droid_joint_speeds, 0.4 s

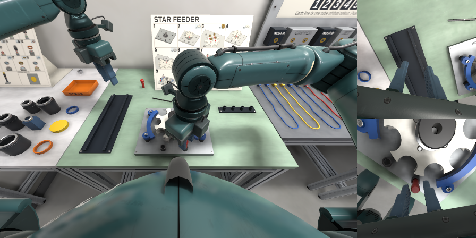R joints 96 21 -86 123 97 -92 52, 299 -23 56, 0 1 -100, 77 -64 0, 26. L joints 107 47 -93 91 102 -96 13, 501 238 134, 5 -4 -100, -53 -84 1, 32. Torso joints 246. Base. Head 0 49. Camera 107 0 371, 66 0 -75, 0 -100 0

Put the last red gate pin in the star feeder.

[0.07, 0.01, 0.09, -0.02, 0.11, -0.06, -0.01, 0.77, -0.21, -0.69, 0.00, -1.07, -0.16, 0.21, -0.33, 0.70, 0.000, 0.000, 0.000, 0.000, 0.00, 0.00]
